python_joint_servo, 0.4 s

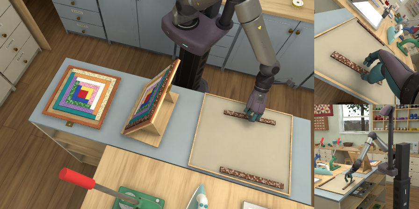R joints -72 46 18 96 -76 42 114, 187 539 933, 0 0 -100, 86 50 0, 28, tips 15 25 124, 24 68 125, 6 69 125, -10 40 66, -21 39 59. Torso joints 745. Base. Camera 819 525 1894, -33 -31 -89, -70 72 1
arm.servo_j([-1.260, 0.801, 0.315, 1.675, -1.330, 0.742, 1.981])
arm.gripper.move(0.028)
arm.move_thumb(0.015, 0.025, 0.124)
arm.move_index(0.024, 0.068, 0.125)
arm.move_middle(0.006, 0.069, 0.125)
arm.move_ring(-0.010, 0.040, 0.066)
arm.move_little(-0.021, 0.039, 0.059)
torso.move(0.745)
base.move(0.000, 0.000, 0.000)

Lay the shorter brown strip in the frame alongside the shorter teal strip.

arm.servo_j([-1.282, 0.853, 0.284, 1.669, -1.379, 0.716, 2.045])
arm.move_thumb(0.015, 0.026, 0.124)
arm.move_ring(-0.010, 0.041, 0.065)
